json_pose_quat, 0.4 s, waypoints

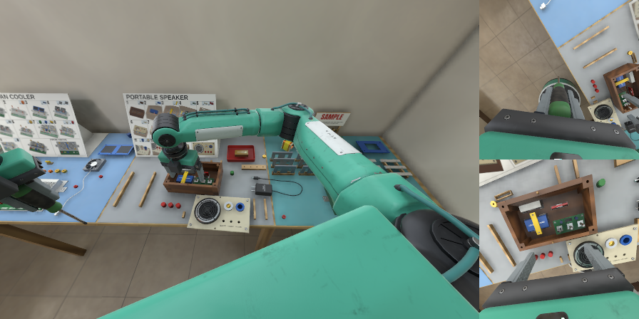R 512 38 135, 1 0 -100, -48 -88 0, 100. L 446 344 272, 3 2 -100, 45 -89 -1, 29. Base. Head -20 49. Camera 129 -25 612, 62 -23 -75, -34 -94 0
{"right": {"position": [0.512, 0.038, 0.135], "rotation": [0.001, 0.969, -0.249, 0.005], "gripper": 0.100}, "left": {"position": [0.446, 0.344, 0.272], "rotation": [0.008, -0.972, -0.232, -0.015], "gripper": 0.029}, "base": [0.000, 0.000, 0.000], "head": [-0.351, 0.849]}

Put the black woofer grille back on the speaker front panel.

{"right": {"position": [0.406, 0.000, 0.124], "rotation": [0.002, 0.954, -0.301, 0.005], "gripper": 0.110}, "left": {"gripper": 0.000}, "head": [-0.352, 0.849]}
